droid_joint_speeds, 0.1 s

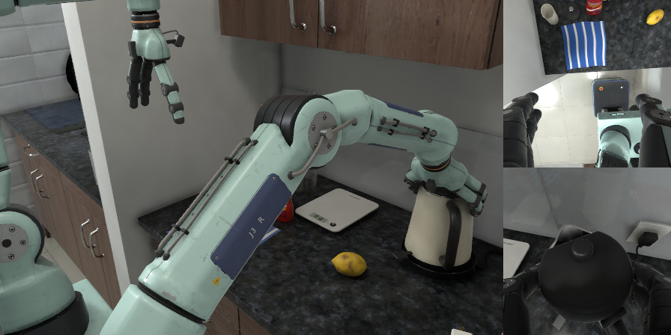R joints -23 57 -38 61 20 35 57, 917 -175 1026, 64 9 -76, 15 -99 1, 117, tips 0 -72 177, 15 65 178, -15 69 179. L joints -9 -2 1 94 -56 111 64, 436 305 1259, 0 0 -100, 0 -100 0, 152, tips 0 92 177, 15 -91 178, -15 -91 178. Torso joints 505. Camera -24 -586 1545, 58 70 -42, 76 -65 -4

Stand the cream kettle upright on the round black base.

[0.01, 0.01, 0.00, -0.02, 0.00, 0.01, 0.00, 0.22, 0.000, -0.016, 0.003, 0.000, 0.013, -0.002, 0.000, 0.016, 0.003, 0.00, 0.01, 0.00, -0.01, 0.00, 0.00, 0.00, 0.00, 0.000, 0.000, 0.000, 0.000, 0.000, 0.000, 0.000, 0.000, 0.000, -0.001]
